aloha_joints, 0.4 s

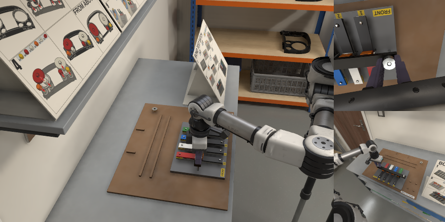R joints -82 95 89 116 86 89 140, 642 182 84, 0 0 -100, -11 99 0, 22. Torso joints 654. Base. Camera 573 1006 915, 17 -78 -60, -98 -20 -2
[-1.439, 1.650, 1.557, 2.024, 1.498, 1.548, 2.442, 0.20, 0.654, 0.000, 0.000, 0.000]

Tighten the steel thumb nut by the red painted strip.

[-1.439, 1.645, 1.554, 2.025, 1.500, 1.552, 2.661, 0.34, 0.654, 0.000, 0.000, 0.000]
